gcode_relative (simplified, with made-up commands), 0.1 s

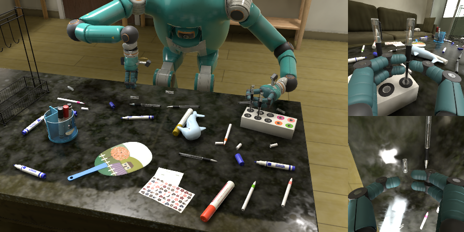R 487 -167 517, -1 0 -100, 100 7 -1, 18, tips 0 -18 129, 12 17 130, -12 17 130. L 552 342 547, 77 -64 0, -64 -77 0, 5, tips 0 14 129, 12 -8 130, -12 -8 130. Base. Camera 1755 290 1277, -81 -17 -57, -21 98 0

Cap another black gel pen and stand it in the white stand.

T1 G91 G1 X0.0 Y0.0 Z0.0 A0.0 B0.0 C0.0 S18.4
T2 G91 G1 X0.0 Y0.0 Z0.0 A0.0 B0.0 C0.0 S11.8
T2 M100 (thumb) 0.0 1.6 0.1
T2 M100 (index) 0.0 -1.6 -0.1
T2 M100 (middle) 0.0 -1.7 0.0
